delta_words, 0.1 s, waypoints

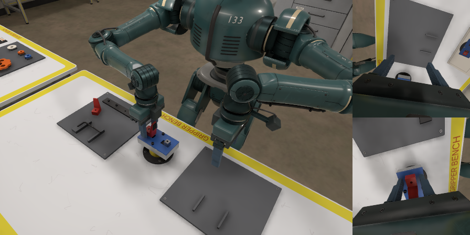R -77 572 550, 0 100 0, 61 0 80, 42. L 139 477 389, 0 100 -1, -59 -1 -81, 85. Base. Camera 1459, 2 68 73, 100 -3 0

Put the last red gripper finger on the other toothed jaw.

R left 9 up 7 away 7 ccw 1 L left 1 B500500500
